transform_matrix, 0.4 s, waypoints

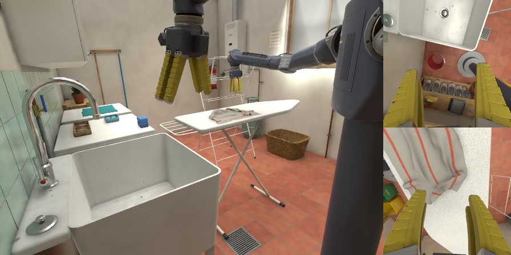R 540 -714 474, 0 1 -100, 53 -85 -1, 86. L 489 269 602, 15 -5 -99, -34 -94 0, 110. Camera 284 725 679, 37 -88 -30, -93 -37 -6
right matrix: 0.847 0.532 -0.004 0.540 0.532 -0.847 0.006 -0.714 0.000 -0.007 -1.000 0.474; gripper: 0.086
left matrix: 0.930 -0.337 0.148 0.489 -0.333 -0.941 -0.054 0.269 0.158 0.001 -0.987 0.602; gripper: 0.110

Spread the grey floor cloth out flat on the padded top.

right matrix: 0.942 0.335 0.000 0.552 0.335 -0.942 -0.002 -0.737 -0.001 0.002 -1.000 0.414; gripper: 0.022
left matrix: 0.930 -0.338 0.148 0.489 -0.333 -0.941 -0.054 0.269 0.157 0.001 -0.988 0.602
